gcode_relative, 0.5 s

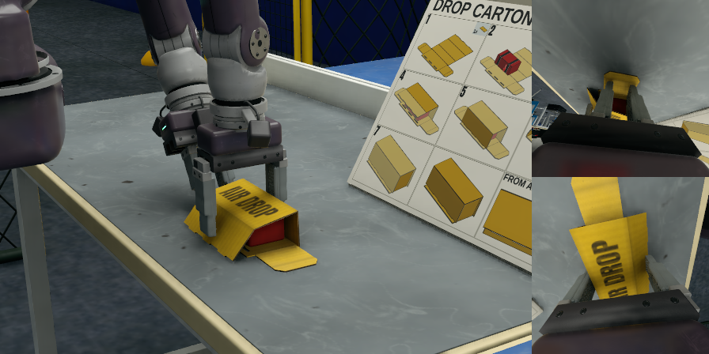R 380 -21 24, -1 0 -100, -100 1 1, 85. L 392 83 19, 1 -50 -86, 100 1 0, 27. Base. Camera -74 -965 416, 44 84 -31, 88 -47 -3

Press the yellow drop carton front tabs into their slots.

T1 G91 G1 X0.5 Y0.5 Z-0.1 A0.0 B0.0 C0.0 S80.7
